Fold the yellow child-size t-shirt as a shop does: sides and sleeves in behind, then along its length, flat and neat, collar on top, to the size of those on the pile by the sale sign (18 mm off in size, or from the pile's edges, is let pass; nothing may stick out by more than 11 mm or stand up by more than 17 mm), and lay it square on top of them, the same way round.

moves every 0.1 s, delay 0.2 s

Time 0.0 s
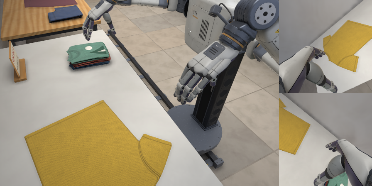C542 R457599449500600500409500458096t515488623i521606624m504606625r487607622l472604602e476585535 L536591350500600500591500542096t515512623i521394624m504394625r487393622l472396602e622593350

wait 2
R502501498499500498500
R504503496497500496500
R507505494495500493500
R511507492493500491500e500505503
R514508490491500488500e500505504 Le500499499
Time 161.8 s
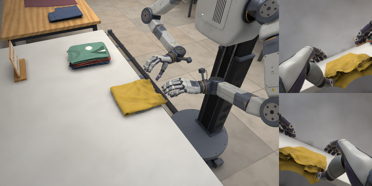C542 R517659457446555437447419475071t515504624i521590625m504590625r488590621l472592608e517622561 L533659423417555499553581525071t515496625i521411626m504411625r488410622l473412609e614623357

R501512501497500506500e502507491 L501511501497500506500
R501512501498500506500 L501512500497500505500
R500513500498500506500 L501513500497500505500e494507507
R501514500497500505500 L501514501498500505500
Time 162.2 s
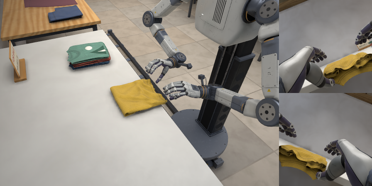C542 R518663458440546434456413479071t515504624i521590625m504590625r488590621l472592608e519626558 L533663423411546496544587521071t515496625i521411626m504411625r488410622l473412609e613626360

R501513500497500505500 L501513500498500505500
R501513501498500505500 L501513500498500505500
R501511501499500504500 L500511500498500504500
R500507500499500502500 L500507500
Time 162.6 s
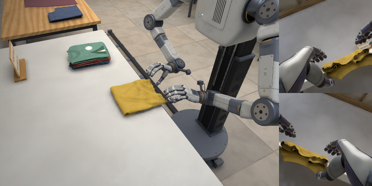C542 R518669458436537432464408483071t515504624i521590625m504590625r488590621l472592608e521630554 L534669423407537495536592517071t515496625i521411626m504411625r488410622l473412609e611630364

L500503500499500501500
hold
L500500500500500500500
Rt500494500i500506500m500506500r500506500l500505498 Lt500506500i500493500m500493500r500493500l499491497
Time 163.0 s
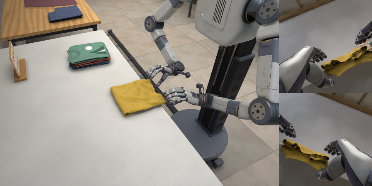C542 R518671458436535432466407484071t515504624i521590625m504590625r488590621l472592608e522631553 L534670423407535494534593516071t515496625i521411626m504411625r488410622l473412609e611631366

R497501499t500491500i500509500m500509500r500509500l500507497 L498500499t500509500i500491500m500491500r500491500l499490496
R495502498 L495501497l499491496
R493502498 L493502496
R491502497 L492502496
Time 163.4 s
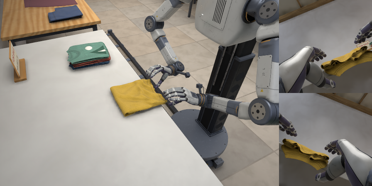C542 R517671457436535432466407484085t515497624i521597625m504597625r488597622l472597606e522631553 L533670423407535494534593516085t515503625i521403626m504403625r488403622l473405607e611631366

R490501497 L491501495
R490501496 L490501495
R490500496l500501500 L490501495
R490500495 L489500495
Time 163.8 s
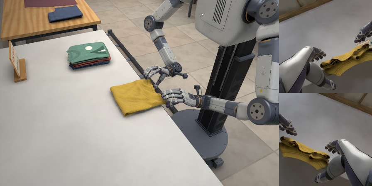C542 R514671456436535432466407484089t515495624i521599625m504599625r488598622l472598605e521631552 L530671421407535494534593516089t515505625i521402626m504402625r488401622l473405607e610631365

R489500495 L489500495
R490500495 L490500495
R491500495 L491500496
R492500496 L491500496
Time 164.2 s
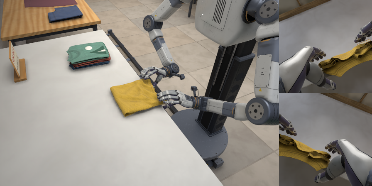C542 R509672454436535432466407484089t515495624i521599625m504599625r488598622l472599605e519630552 L525671419407535494534593516089t515505625i521402626m504402625r488401622l473405607e608630365

R492500497e495498496 L492500496
R494500497 L494500497
R496500498
hold
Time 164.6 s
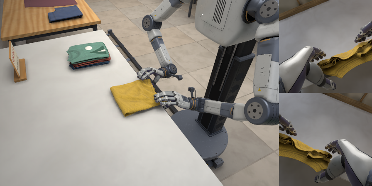C542 R505671452436535432466407484089t515495624i521599625m504599625r488598622l472599605e517629550 L521671417407535494534593516089t515505625i521402626m504402625r488401622l473405607e606630365

hold
hold
R501499500t500512500i500488500m500487500r500488500l500493503 L500499500t500489500i500511500m500512500r500511500l499513502
L501498500e497498498
R501498501t500511500i500488500m500487500r500488500l500493503 L501498500t500490500i500510500m500512500r500511500l500510501
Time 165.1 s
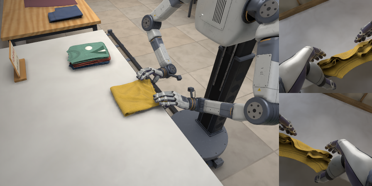C542 R505671452436535432466407484084t515497625i521596626m504596625r488596622l472598606e517629550 L521671417407535494534593516084t515503625i521404626m504404625r488403622l473407608e606630365

R501498501t500511500i500488500m500488501r500488500l500487502 L501498501500500499500t500491500i500510500m500512500r500511500l500512500
R502498501501500499500t500511500i500488500m500488500r500488500l500485501 L501498501t500490500i500511500m500512500r500512500l500506500
R502498500t500510500i500488500m500488500r500488500l500488500 L501498500t500491500i500511500m500512500r500512500l500506500
R501498501t500510500i500495500m500495500r500495500l500491500 L501498500501500500500t500503500i500511500m500505500r500507500l500503500
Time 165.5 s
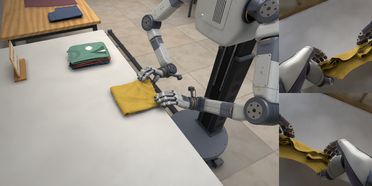C542 R506671452436536432465408484051t515512625i521579625m504578626r488579622l472581610e517629551 L522670418407536494535592516054t515489625i521420626m504421626r488420622l472424609e606629364

R501498501t500508500i500495500m500495500r500495500l500495500 L501498500i500506500m500505500r500506500
R501498501t500503499m500498499r500494500l500493500 L501498500500500499500t500496499i500502499m500502499r500506500l500505500
R501497500t500513497i499491498m500495499r500493500l500494500 L502498501500500499500t501484498i500504499m500504499
R502496500500500499500t501522494i499488497m500493498r500494500l500494500 L502497501t502476496i500508498m500505498r500504500
